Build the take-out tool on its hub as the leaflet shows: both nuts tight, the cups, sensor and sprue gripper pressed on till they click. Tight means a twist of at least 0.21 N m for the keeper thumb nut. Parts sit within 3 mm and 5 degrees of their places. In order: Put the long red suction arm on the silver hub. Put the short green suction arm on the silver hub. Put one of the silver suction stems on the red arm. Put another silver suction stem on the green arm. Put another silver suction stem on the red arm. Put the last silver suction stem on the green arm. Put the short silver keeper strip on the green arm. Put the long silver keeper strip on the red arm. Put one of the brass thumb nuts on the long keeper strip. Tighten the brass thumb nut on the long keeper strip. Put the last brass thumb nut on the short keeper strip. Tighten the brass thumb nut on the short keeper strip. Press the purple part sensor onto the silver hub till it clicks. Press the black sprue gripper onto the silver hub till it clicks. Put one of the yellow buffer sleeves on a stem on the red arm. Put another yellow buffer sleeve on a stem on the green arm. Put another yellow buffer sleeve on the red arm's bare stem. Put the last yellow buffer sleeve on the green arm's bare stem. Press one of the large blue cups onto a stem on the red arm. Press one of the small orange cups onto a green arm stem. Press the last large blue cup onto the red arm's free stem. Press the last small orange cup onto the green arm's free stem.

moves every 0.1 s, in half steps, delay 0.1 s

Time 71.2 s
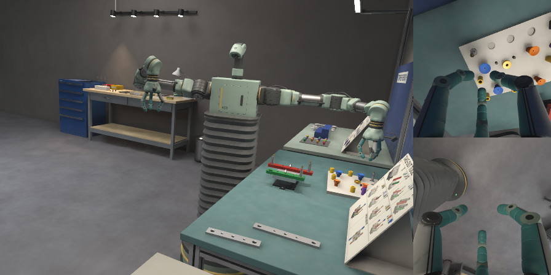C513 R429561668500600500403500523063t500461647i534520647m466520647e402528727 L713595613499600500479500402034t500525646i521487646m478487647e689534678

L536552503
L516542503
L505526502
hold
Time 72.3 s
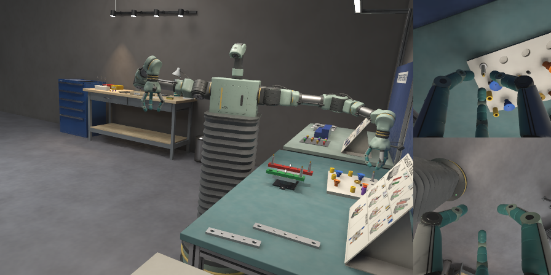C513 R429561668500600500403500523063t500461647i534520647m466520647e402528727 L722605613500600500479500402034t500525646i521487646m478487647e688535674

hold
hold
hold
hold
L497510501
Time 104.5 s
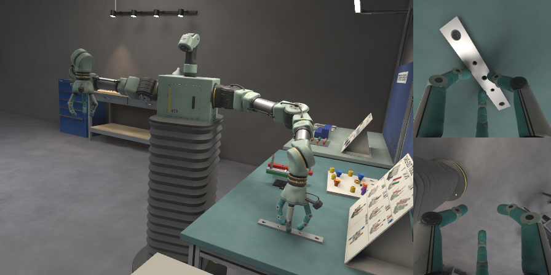C513 R365561598500600500403500524063t500461647i534520647m466520647e338528657 L580623481499600499453499412039t500520647i527485646m473485646e593540546

B446526491
B442529490
B439531489
B436532489
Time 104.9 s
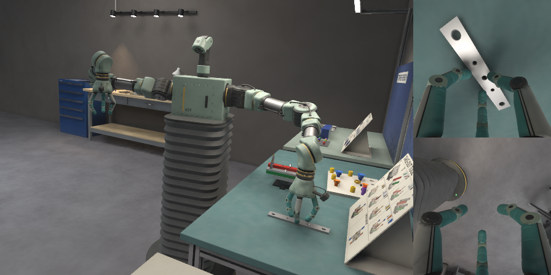C513 R380561621500600500404500527063t500461647i534520647m466520647e354528678 L593623498499600499450499413039t500520647i527485646m473485646e606541561

B434533489
B433533489
B434533489
B436532489
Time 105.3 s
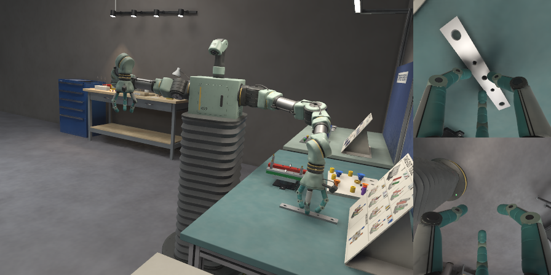C513 R397561643500600500404500530063t500461647i534520647m466520647e375528705 L606623515499600499448499415039t500520647i527485646m473485646e623541580

B439530489
B443528490
B448526491
B454523492
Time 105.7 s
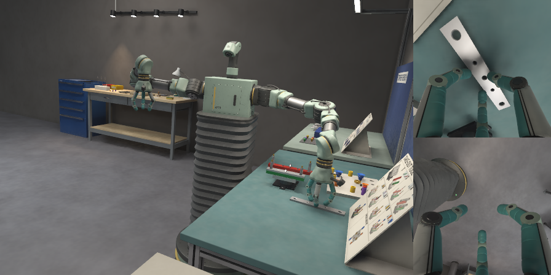C513 R419561670500600500406500533063t500461647i534520647m466520647e396528729 L623623534499600499445499416039t500520647i527485646m473485646e640541597

B460520493
B467516495
B474513496
B482509497
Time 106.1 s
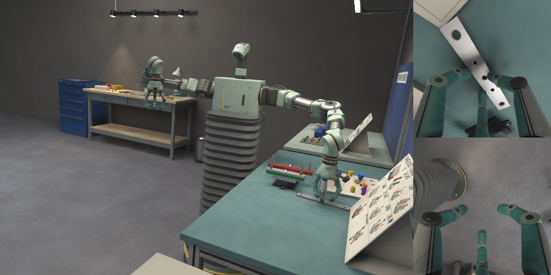C513 R431561685500600500406500535063t500461647i534520647m466520647e411528745 L633623545499600499443498418039t500520647i527485646m473485646e651541608

B491505498
hold
hold
hold
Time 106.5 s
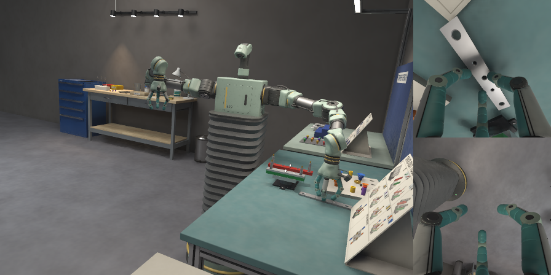C513 R434561687500600500406500535063t500461647i534520647m466520647e415528750 L635623547499600499443499418039t500519647i527485646m473484646e655541611

hold
hold
hold
hold
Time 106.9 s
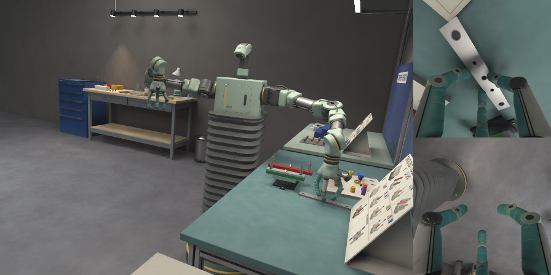C513 R433561687500600500406500535063t500461647i534520647m466520647e415528750 L635623547499600499443499418039t500519647i527484646m473484646e655541611

hold
L502480501500500500500
L502462501
L500434500
L499412502i498500501m502500501
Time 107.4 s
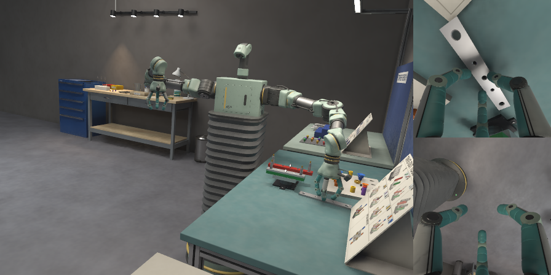C513 R433561687500600500406500535063t500461647i534520647m466520647e415528750 L635622547499600499443499418039t500520648i527485646m472485646e655540611

L500388504i497500502m503500502
L499374508500498500500i496501502m504501502
L492366518501496498500i496505501m505505500
L485370535503496499500i498505499m502503499
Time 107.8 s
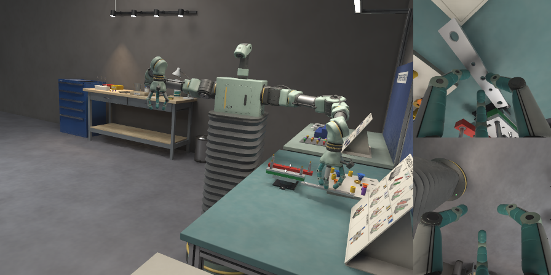C513 R434561687500600500406500535063t500461647i534520647m466520647e415528750 L635607547499600499443499418034t500513645i526483648m474483648e658533613

L474386560503494497500i501501499m499501499
L504522495500502500500i502499499m497499499
hold
hold
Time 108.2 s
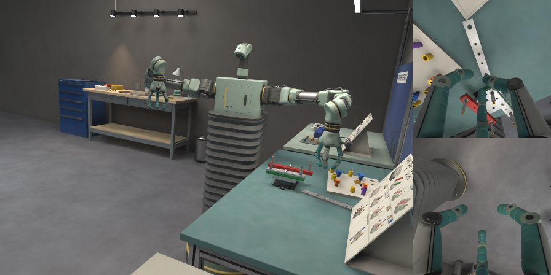C513 R433561687500600500406500535063t500461647i534520647m466520647e415528750 L632591552500600499445499416028t500509644i525486647m475486647e662525616

hold
hold
hold
hold
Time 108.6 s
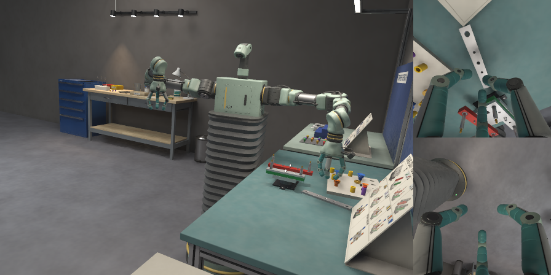C513 R434561687500600500406500535063t500461647i534520647m466520647e415528750 L634600548500600500444499417030t500509644i526485647m474485647e659529614

hold
hold
hold
L508506506500504500500t500518503i498501500m502501500
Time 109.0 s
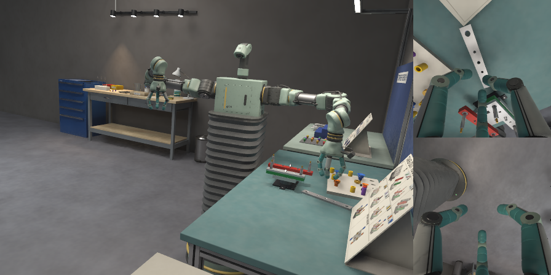C513 R433561687500600500406500535063t500461647i534520647m466520647e415528750 L634600548500600499444499417030t500509644i526485647m474485647e659530614

L517514512500512500500t500527503i505497500m495497500
L521532516500522500500t500524502i510494500m491494500
L520548513500530500500t500517501
L513556510500528500500t500508500
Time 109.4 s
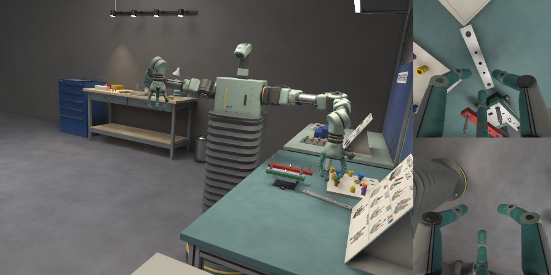C513 R433561687500600500406500535063t500461647i534520647m466520647e415528750 L636602549500600499440499420051t500533647i529483647m470483647e660530615

L508556506500524500500m497499500
L503546503
L501534503
hold
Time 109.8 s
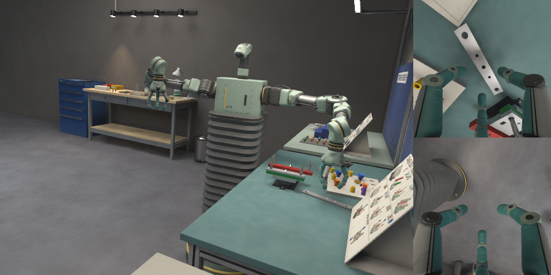C513 R434561687500600500406500535063t500461647i534520647m466520647e415528750 L638611550500600500430500429066t500541647i535480647m465480647e660534615

hold
hold
hold
L499512502
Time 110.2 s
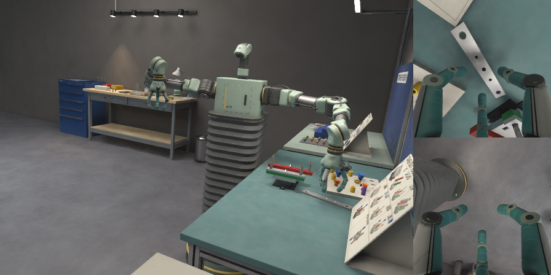C513 R434561687500600500406500535063t500461647i534520647m466520647e415528750 L638614550500600500429499430066t500541647i536480647m465480647e660535614

L501528503
L501542503501502498500
L501550503
L501546503
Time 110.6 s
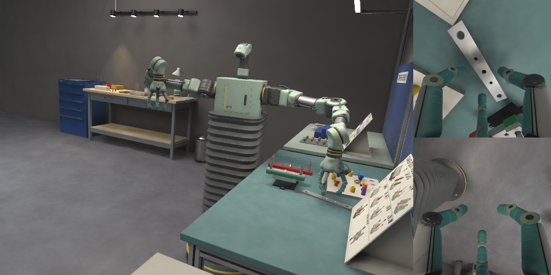C513 R433561687500600500406500535063t500461647i534520647m466520647e415528750 L638618550500600500429500430066t500541647i536480647m465480647e660537614

L500538504
L501522503
hold
hold
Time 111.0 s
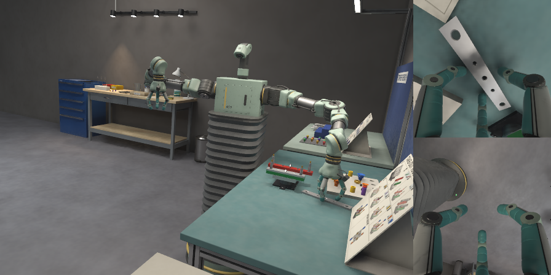C513 R434561687500600500406500535063t500461647i534520647m466520647e415528750 L638624550500600500428500430066t500541647i536480647m465480647e658540613

hold
L499498502
hold
Lt500490500i491505500m509505500
Lt500493504
Lt500485500
Lt500483497i494503499m504502500
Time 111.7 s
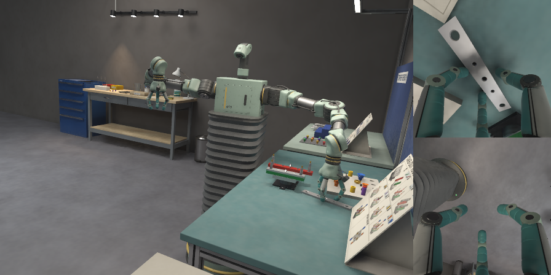C513 R433561687500600500406500535063t500461647i534520647m466520647e415528750 L638624550500600500428500430053t500534648i530483647m470483647e658541613

Lt500480495i497502500
Lt500482495i497503499m502502500
Lt500483495i497506498m503505499
Lt500484495i497509497m503508498
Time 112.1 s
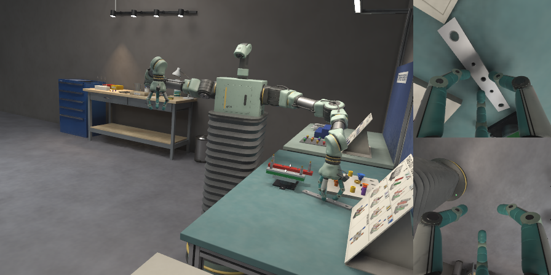C513 R433561687500600500406500535063t500461647i534520647m466520647e415528750 L638624550500600500428500430040t500519646i526482647m473482647e658540613

Lt500484495i498511497m503510497
Li498513497m504513497
Lt500483493i497515496m504515495
hold
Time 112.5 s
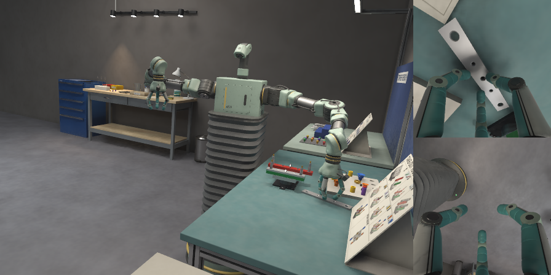C513 R433561687500600500406500535063t500461647i534520647m466520647e415528750 L637623550500600499428500430038t500516647i526482647m474482647e658540613

hold
L503500503
L503492503
L505482502
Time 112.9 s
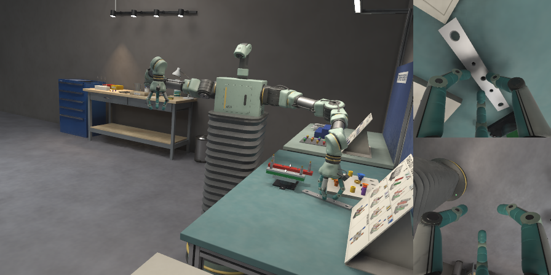C513 R433561687500600500406500535063t500461647i534520647m466520647e415528750 L638623550500600499428500430038t500517648i526483646m474482646e658540613

L506470501
L509454500
L512440499
L514426497
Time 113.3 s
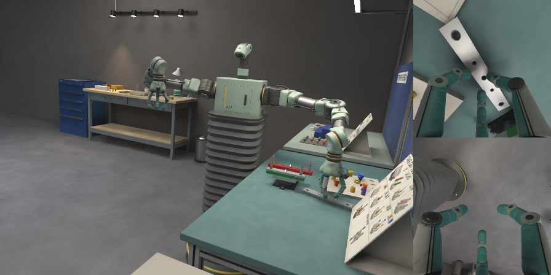C513 R434561687500600500406500535063t500461647i534520647m466520647e415528750 L638620549500600500428500430037t500518649i526484646m474484645e659539613

L515416500
L513406506
L510400511
L506406516500496500500
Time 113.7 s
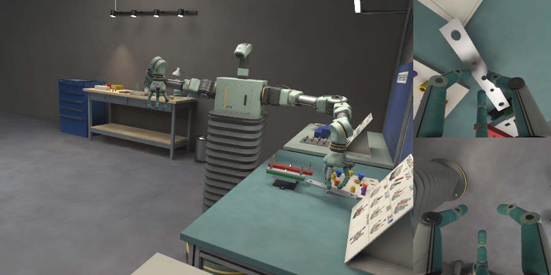C513 R434561687500600500406500535063t500461647i534520647m466520647e415528750 L640609549500600500428500431037t500518649i526484646m474484645e661533615

L498416519500494500500
L485424535503492499500
L470426554503488499500
L453434582503484497500
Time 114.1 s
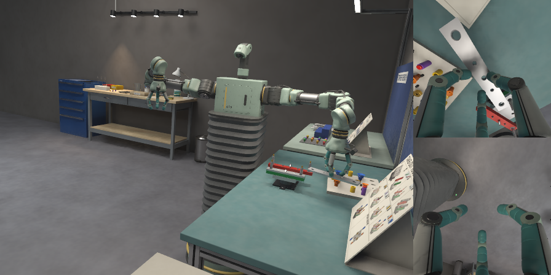C513 R434561687500600500406500535063t500461647i534520647m466520647e415528750 L641596552500600500430500429037t500518649i526484646m474484645e664528618

L439444604503482497500
L429458622503480497500
L424470628503478499500
L423480632503478499500e525494528
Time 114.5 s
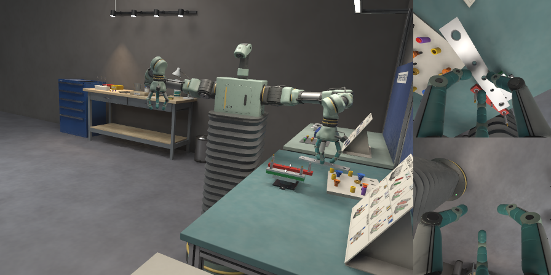C513 R434561687500600500406500535063t500461647i534520647m466520647e415528750 L632587565502600502436502423037t500518649i526484646m474484645e670525624

L422488634504478500500e514498517
L425494631505480498500
L428500626505480498500
L440510607505484498500
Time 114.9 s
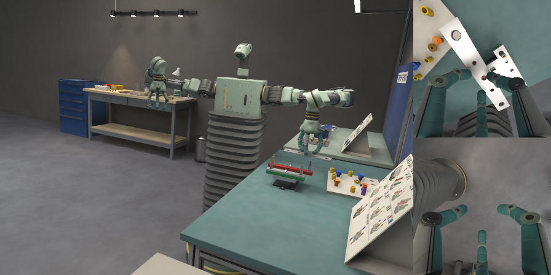C513 R434561687500600500406500535063t500461647i534520647m466520647e415528750 L620585585502600503445504416037t500518649i526484646m474484645e674525628

L452522584503486499500
L470530554
L485530530
L494522513
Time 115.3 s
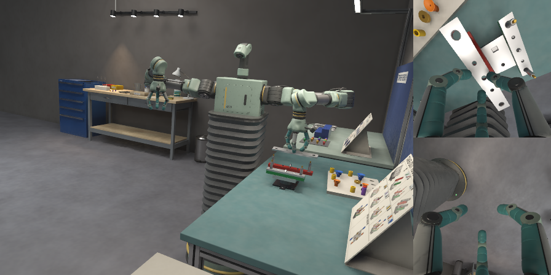C513 R433561687500600500406500535063t500461647i534520647m466520647e415528750 L613587599504600505452506413037t500518649i526484646m474484645e673526627

hold
L501504503
hold
hold
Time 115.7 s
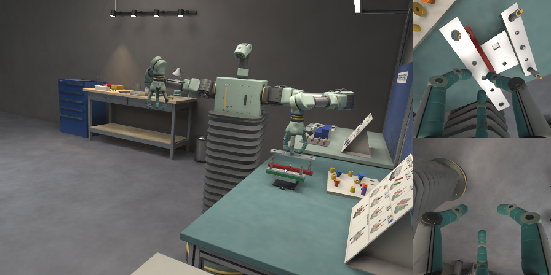C513 R433561687500600500406500535063t500461647i534520647m466520647e415528750 L611591601503600505453506412037t500518649i526484646m474484645e673527627

hold
L501500503497500501500
L501502507491500505500
L501504512486498507500
L501508512483498508500
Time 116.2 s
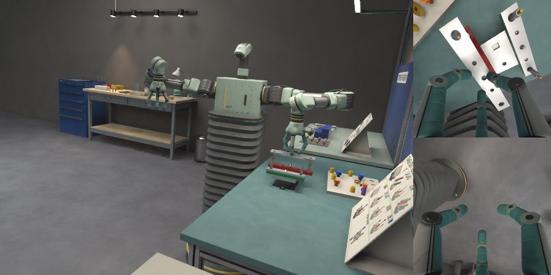C513 R433561687500600500406500535063t500461647i534520647m466520647e415528750 L611591601502600503453504412037t500518649i526484646m474484645e674527627

L502510510483498510500
L501512507483498510500
L502512505483498510500
L502512505483498510500
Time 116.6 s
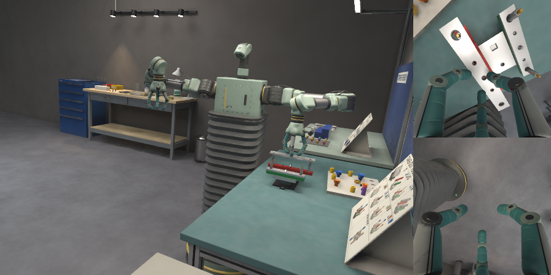C513 R433561687500600500406500535063t500461647i534520647m466520647e415528750 L611593602498600495454495411037t500518649i526484646m474484645e677529632

L501514503485498509500
L501514503
L501512503495500502500
L501512503
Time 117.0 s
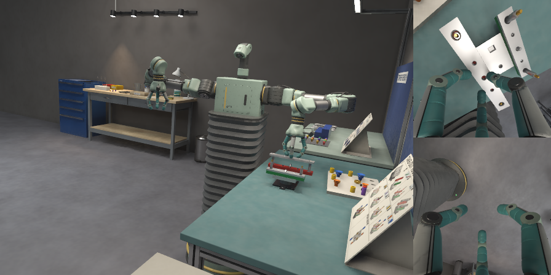C513 R433561687500600500406500535063t500461647i534520647m466520647e415528750 L611596602493599487455485412037t500518649i526484646m474484645e680531636

L501512503
L501514503
L501514503
L501514503
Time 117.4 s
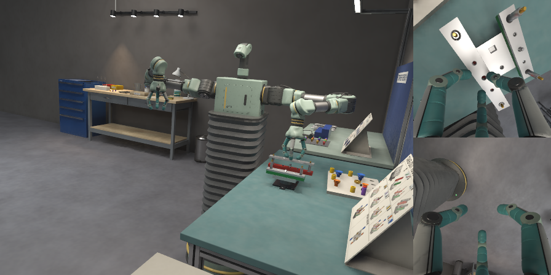C513 R433561687500600500406500535063t500461647i534520647m466520647e415528750 L611598602494599486455485412037t500518649i526484646m474484645e680532636

L501514503
L502512501
L500512500
L500512500
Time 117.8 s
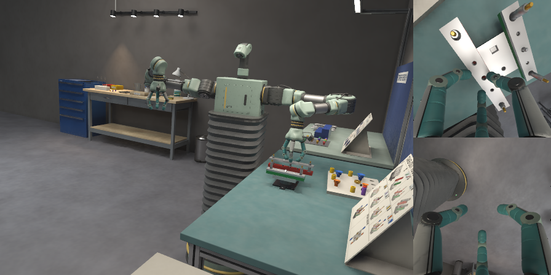C513 R433561687500600500406500535063t500461647i534520647m466520647e415528750 L611601602494599486455485412037t500518649i526484646m474484645e680532635

L499514502
L501514503
L501514503
L501512503
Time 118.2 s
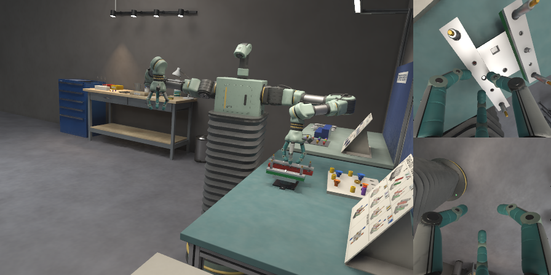C513 R433561687500600500406500535063t500461647i534520647m466520647e415528750 L611603602494599486455485412037t500518649i526484646m474484645e680533635

L501512503
L501512503
L501510503
L501506503
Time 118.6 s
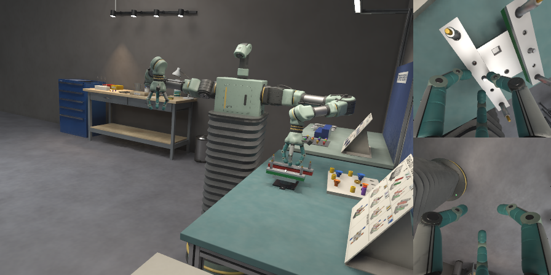C513 R433561687500600500406500535063t500461647i534520647m466520647e415528750 L611605602494599486455485412037t500518649i526484646m474484645e679534635

hold
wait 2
Lt500490496i500500501m500500501
Lt500499500i500499500m500499500
L501498503t500502500i501499500m499499500
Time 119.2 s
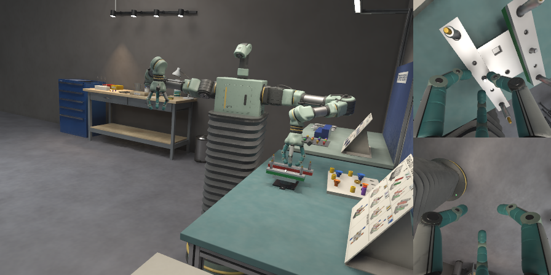C513 R433561687500600500406500535063t500461647i534520647m466520647e415528750 L611606602494599486455485412037t500518649i526484646m474484645e679534635

L501494503t500504500i503500500m497499500
L505478504t500505500i504499500m496499500
L510462507500496500500t500511499i508496500m492496500
L535460520502484501500t500520499i512493501m487494501
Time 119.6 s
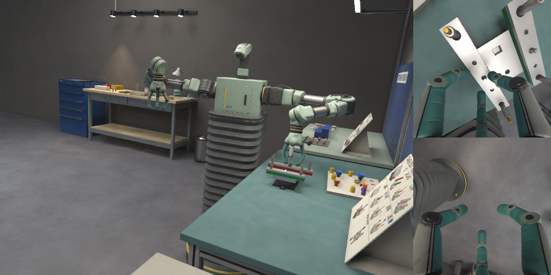C513 R433561687500600500406500535063t500461647i534520647m466520647e415528750 L611605602494599486455485412042t500521649i528483646m472482646e680534635

L562466534504470502500t500516498i509495500m490495501
L593478543505458502500i504498500m496498501
L610488544507452503500t500502499i498502500m501501500
L621494533510448502500i496503500m504503500e550516620
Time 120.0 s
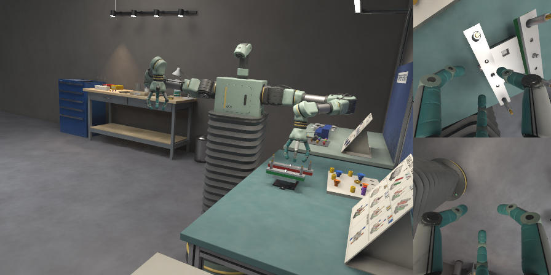C513 R433561687500600500406500535063t500461647i534520647m466520647e415528750 L618600606495599487466486407070t500539647i538477646m461477647e685533644

L626498520510448502500m504503500e539520611
L626498501511448500500e530520592
L625498485511448500500m502501500
L620500465509446500500
